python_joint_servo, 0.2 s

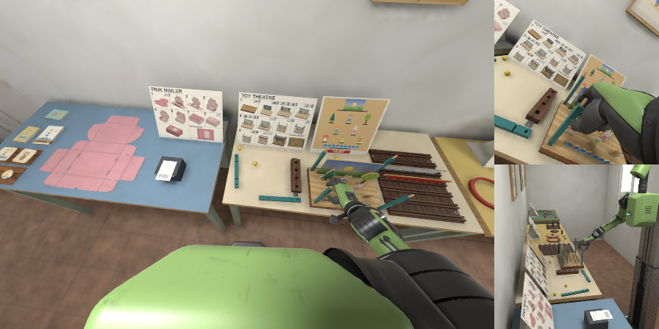R joints -37 49 121 -36 57, 361 -330 987, 23 3 -97, 96 -14 22, 38, tips 16 43 123, 22 94 126, 4 98 125, -9 33 67. Torso joints 897. Base. Camera 117 2 1636, 51 2 -86, 3 -100 0
arm.servo_j([-0.647, 0.863, 2.115, -0.627, 0.996])
arm.gripper.move(0.038)
arm.move_thumb(0.016, 0.043, 0.123)
arm.move_index(0.022, 0.094, 0.126)
arm.move_middle(0.004, 0.098, 0.125)
arm.move_ring(-0.009, 0.033, 0.067)
torso.move(0.897)
base.move(0.000, 0.000, 0.000)

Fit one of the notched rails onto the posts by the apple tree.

arm.servo_j([-0.644, 0.854, 2.109, -0.623, 0.986])
arm.move_middle(0.004, 0.099, 0.125)
torso.move(0.912)
